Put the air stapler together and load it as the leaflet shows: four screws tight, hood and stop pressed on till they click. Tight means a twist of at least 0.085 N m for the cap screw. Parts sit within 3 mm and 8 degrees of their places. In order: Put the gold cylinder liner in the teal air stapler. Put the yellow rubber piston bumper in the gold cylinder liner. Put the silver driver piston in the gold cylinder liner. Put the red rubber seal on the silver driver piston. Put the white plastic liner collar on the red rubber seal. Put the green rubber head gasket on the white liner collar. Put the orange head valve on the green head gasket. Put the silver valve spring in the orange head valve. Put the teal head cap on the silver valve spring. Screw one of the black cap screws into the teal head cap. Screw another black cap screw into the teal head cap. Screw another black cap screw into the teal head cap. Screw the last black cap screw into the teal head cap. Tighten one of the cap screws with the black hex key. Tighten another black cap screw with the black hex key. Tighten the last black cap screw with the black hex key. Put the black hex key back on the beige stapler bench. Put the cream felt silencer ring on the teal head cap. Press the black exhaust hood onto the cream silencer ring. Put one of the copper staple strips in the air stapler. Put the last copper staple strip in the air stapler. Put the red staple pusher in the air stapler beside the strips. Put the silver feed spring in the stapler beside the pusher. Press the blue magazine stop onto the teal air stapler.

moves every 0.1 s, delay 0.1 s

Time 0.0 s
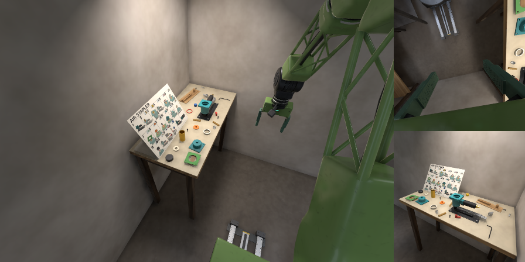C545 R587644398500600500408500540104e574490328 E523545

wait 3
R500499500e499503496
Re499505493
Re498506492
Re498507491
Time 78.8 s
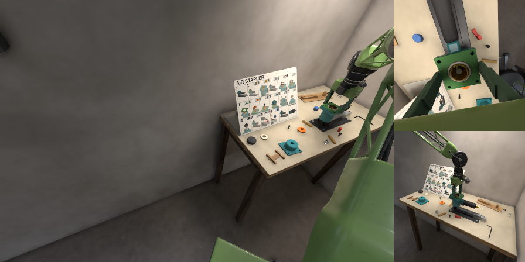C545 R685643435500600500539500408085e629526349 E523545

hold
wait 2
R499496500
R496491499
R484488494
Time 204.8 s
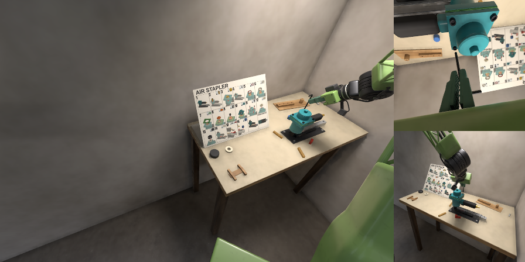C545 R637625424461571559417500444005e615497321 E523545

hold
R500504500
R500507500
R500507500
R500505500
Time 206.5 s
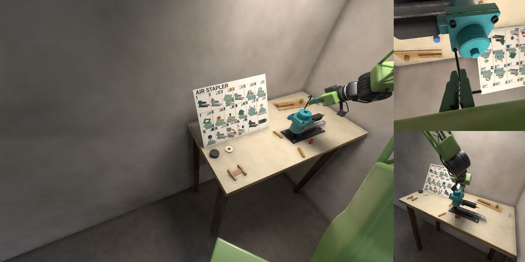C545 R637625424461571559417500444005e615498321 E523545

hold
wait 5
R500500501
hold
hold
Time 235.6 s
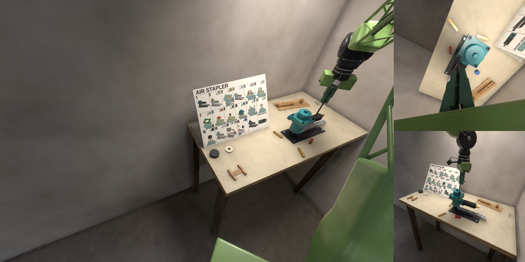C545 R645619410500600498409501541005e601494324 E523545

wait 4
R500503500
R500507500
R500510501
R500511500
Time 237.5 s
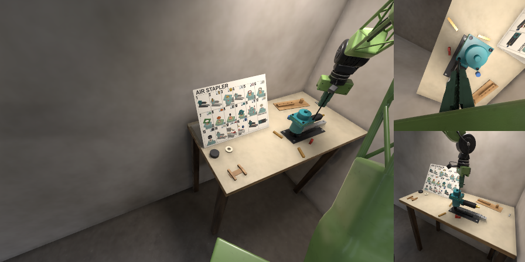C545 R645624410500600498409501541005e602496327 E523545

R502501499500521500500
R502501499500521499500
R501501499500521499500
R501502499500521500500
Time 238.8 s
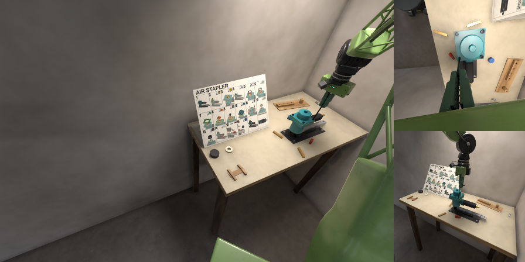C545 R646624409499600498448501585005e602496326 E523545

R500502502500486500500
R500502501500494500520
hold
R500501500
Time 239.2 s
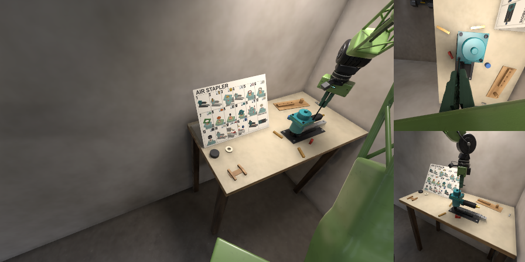C545 R646624410499600498433501574008e602496326 E523545

hold
hold
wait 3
R500496500
R500490500
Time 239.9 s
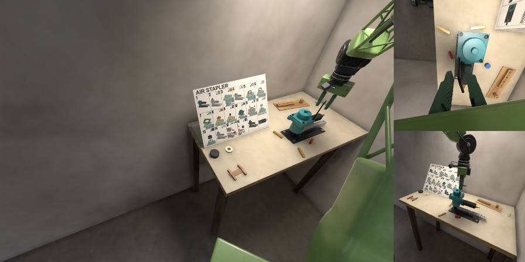C545 R646624410499600498433501574026e602496326 E523545

R499485500499496501500
R499483501496490504496
R498486501492481507500
R498491501489474510500
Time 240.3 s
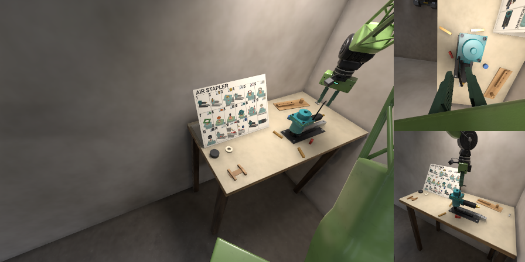C545 R646619410497600495428501569024e602495325 E523545

R497495502487471510500
R498497502486469509500
R497499501484469508500
R498502501483469506500
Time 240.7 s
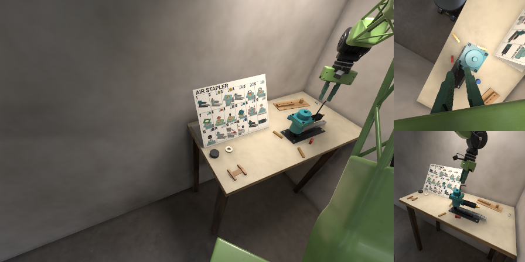C545 R644616410489596475406498534022e605502334 E523545

R498504501482468504500
R498505501482468502500
R498508501482468499500
R499510501482468497500
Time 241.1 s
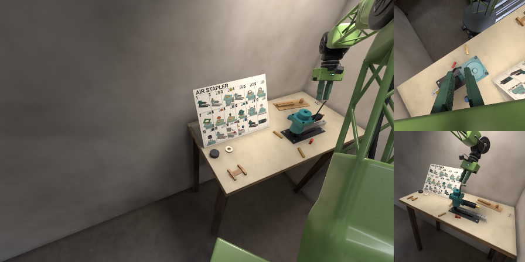C545 R644617411501586449401494489022e603512347 E523545

R498511501482468495500
R500512501483470494500
R502513498487474493500
R505515494490480494500
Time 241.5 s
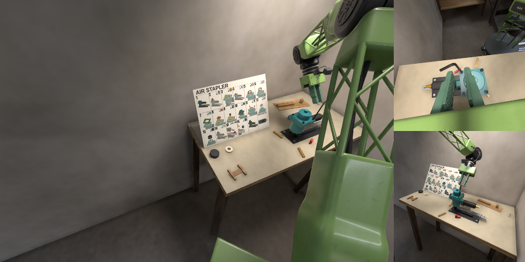C545 R643621411532570436415491448022e594517357 E523545

R507514491494488497500
R508513490498495499500
R507508492500498499500
R504503495
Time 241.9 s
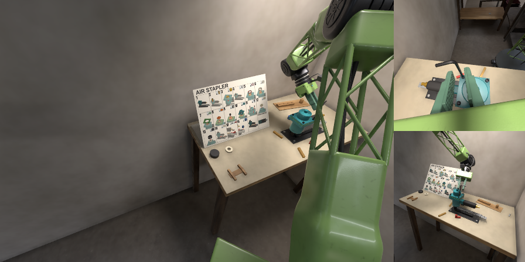C545 R646627408547562438426489433022e590518358 E523545

hold
R500501499
hold
hold
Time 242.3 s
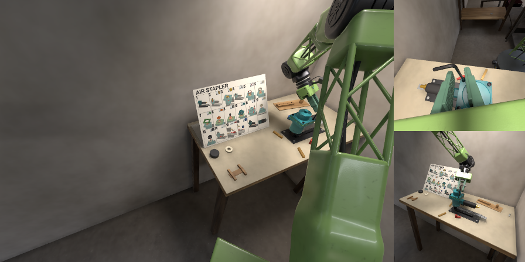C545 R647628407548562438427490433022e591518358 E523545

hold
hold
hold
R500500500500500500478
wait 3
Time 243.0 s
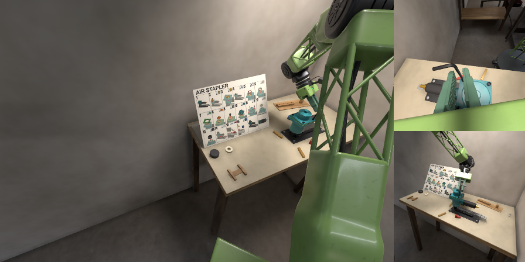C545 R647628407548562438427490433010e591518358 E523545

hold
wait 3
R500499500
R500498500
R501494501
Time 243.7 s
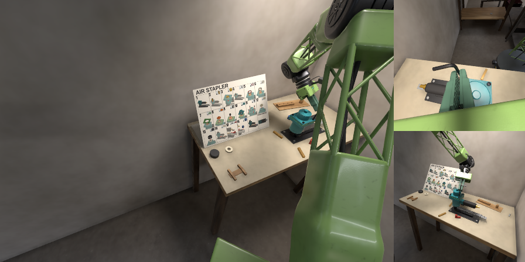C545 R647628407548562438427490433005e591518358 E523545

R501491501
R501486500500501500500
R501484500501503501500
R503488500503509502500
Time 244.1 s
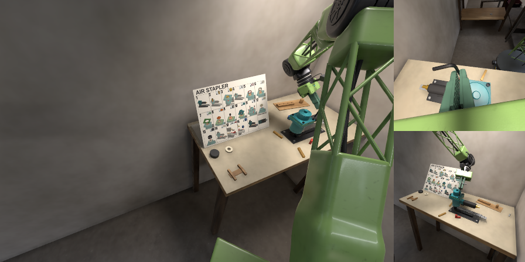C545 R647624407548562438426490433005e591516357 E523545

R506495501505515503500
R508505503508522505500
R510511504511528506500
R512515505513531505500
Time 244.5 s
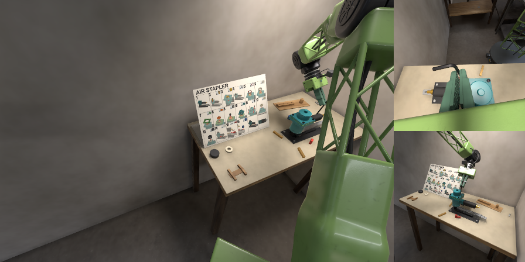C545 R649622407532569435414491449005e597518356 E523545

R513515506514532503500
R513514507514532502500
R514514508514531501500
R514514509515531499500
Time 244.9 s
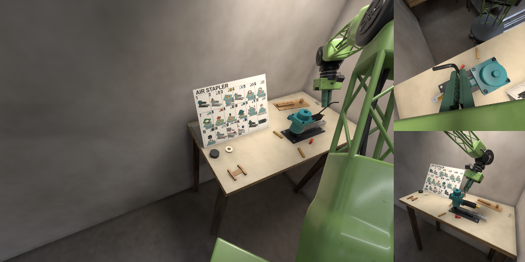C545 R654628410499582442401493491005e611522354 E523545

R515513509515532497500
R517512510514532495500
R518513510513531494500
R519514510512531493500
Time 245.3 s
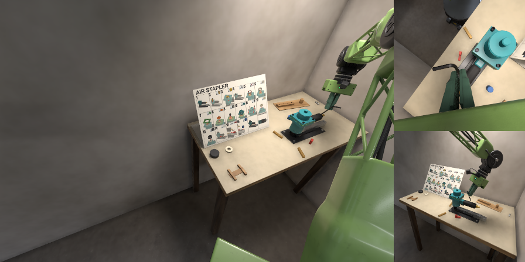C545 R662634414481593468409495540005e623520346 E523545

R520515510512531491500
R521516509511532490500
R522517509509532489500
R523518508508531487500
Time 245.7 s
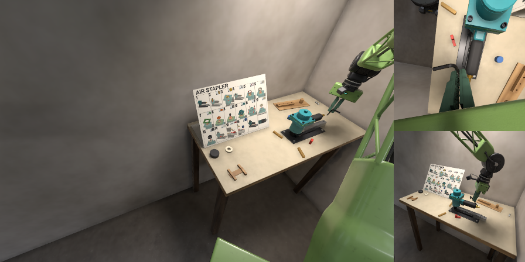C545 R669640418482598489431495572005e626518342 E523545

R524518507506531486500
R523517506505531486500
R523518505504530487500
R522516504502528487500
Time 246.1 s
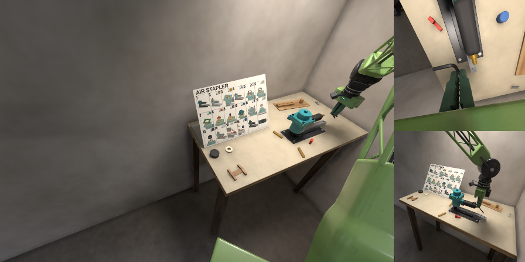C545 R679647421499600502470497595005e627518341 E523545

R521514503500527487500
R520515502499526487500
R519515501498526488500
R519515501497526488500
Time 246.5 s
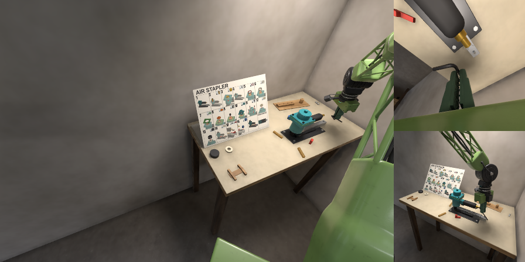C545 R688654422518598500509498600005e627522345 E523545

R520515501495527488500
R520516500494529488500
R521516499492530488500
R520516498490531488500
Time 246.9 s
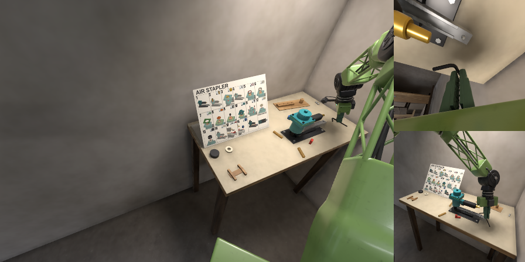C545 R698661422531593481553500585005e630536357 E523545

R519517498489531489500
R518517498489530491500
R515518498489527493500
R511519498491522494500
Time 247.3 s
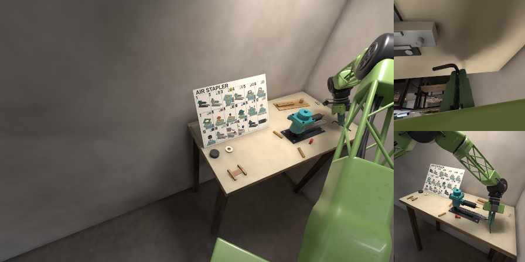C545 R705667421530585457582501558005e635552365 E523545

R506518499494513496500
R503515499497506498500
R501510499
hold
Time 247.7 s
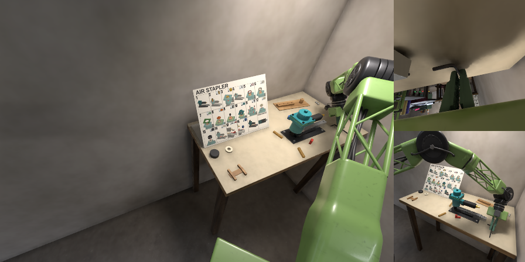C545 R708674421523579443592501538005e640567371 E523545

R500501500
hold
hold
R500501500500500500514
R500501500500500500505
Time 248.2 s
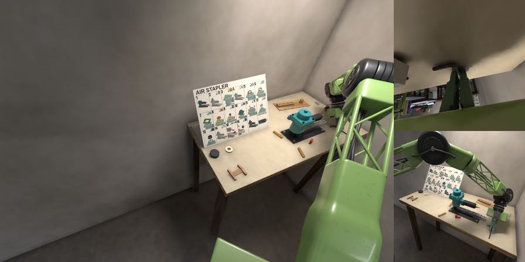C545 R708675421523579443592500538005e640568372 E523545

hold
hold
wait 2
R501497500
R501491500
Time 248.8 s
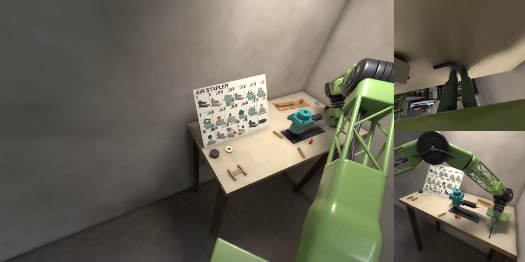C545 R708675421523579443592501538010e640568372 E523545

R501478500
R500466500
R500456500
R500450500
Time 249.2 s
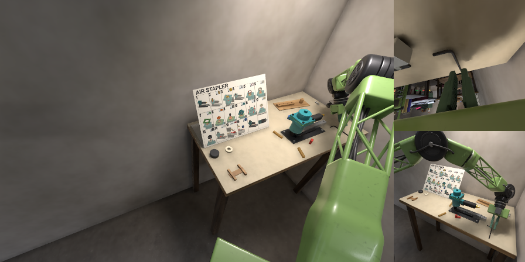C545 R708667421523579443592500538011e639563370 E523545

R500450500
R500455500
R500467500
R500479500
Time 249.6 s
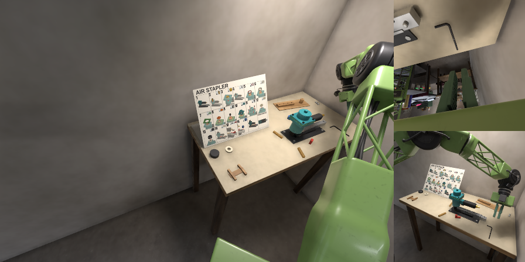C545 R708646421523579443592500538011e636554366 E523545

R500491500
hold
hold
hold
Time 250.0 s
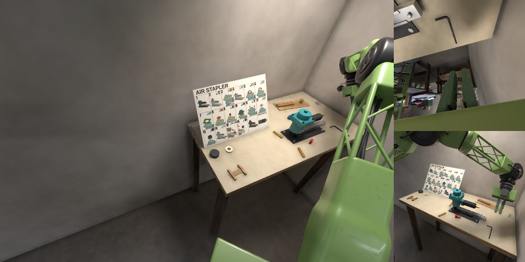C545 R708640421523579443592500538011e636551365 E523545

hold
B496503503
B488511511
B477522523
R498499501500500500500 B468532533
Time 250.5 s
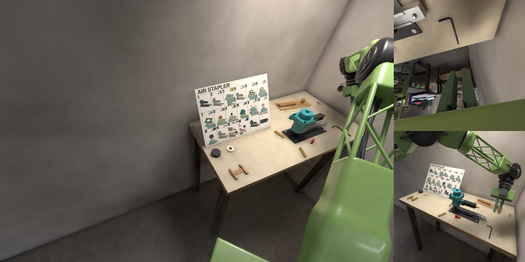C545 R708641421523579443593501538011e635552365 E523545

B463538537
B464538537
B471533532
B481523522
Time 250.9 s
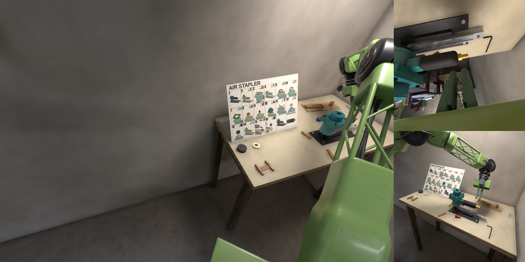C545 R708640421523579443592501538011e636552365 E523545

B492510510
R502500499
R501501500
hold
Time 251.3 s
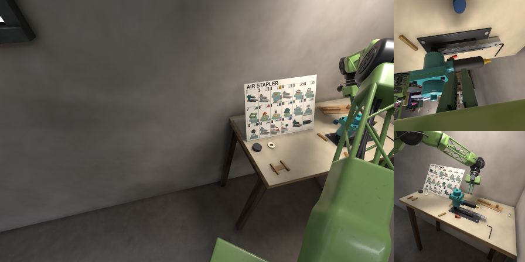C545 R708641421523579443592501538011e636552365 E523545

hold
hold
hold
E499500
E484497
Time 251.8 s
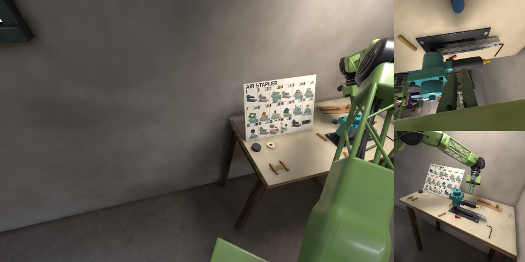C545 R708641421523579443592501538011e636552365 E523545

E457491
E422483
E392477
E375473
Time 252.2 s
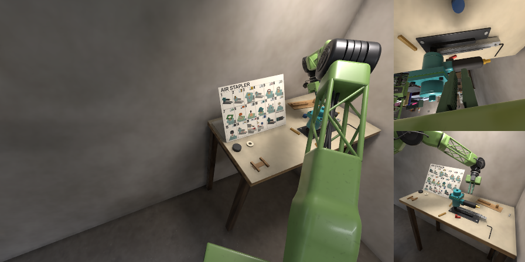C542 R666641458534579449583501556011e606552389 E512542

E375473
E392477
E423484
hold
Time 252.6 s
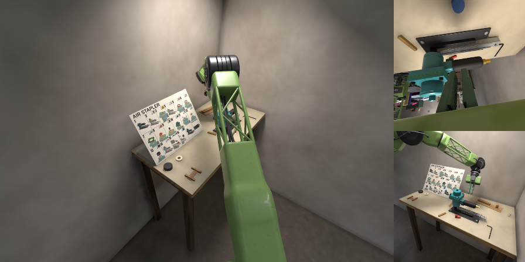C536 R533644509554579472545501589011e515555420 E483536

hold
hold
hold
hold
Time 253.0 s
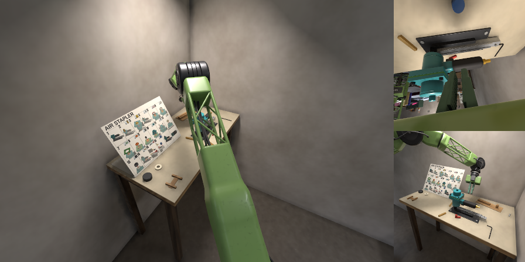C535 R504644511557579477536501593011e495555420 E477535

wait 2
R498494495500500501500
R494488489501500502540
R487482477502501504540
R480483466502502506540
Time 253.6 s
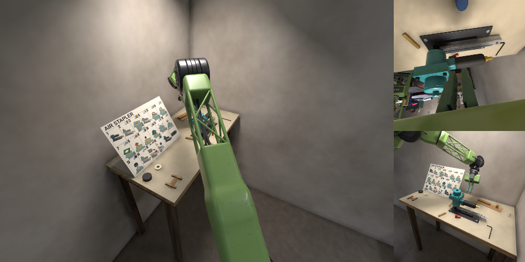C535 R503641508555580478536500593015e495552418 E477535

R475491456503502508534
R471502451504502509500
R470511449504503509500
R471514448504503510500
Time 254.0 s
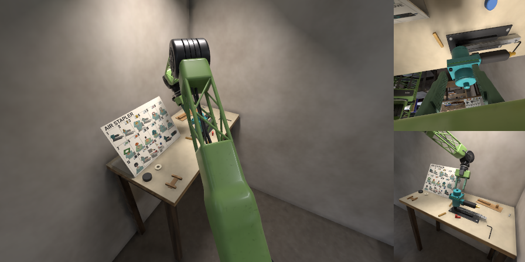C535 R492639489546587481539500592055e493534405 E477535

R471518449504503510500
R471519449504502510500
R470522451503502509500
R471522451503503509500
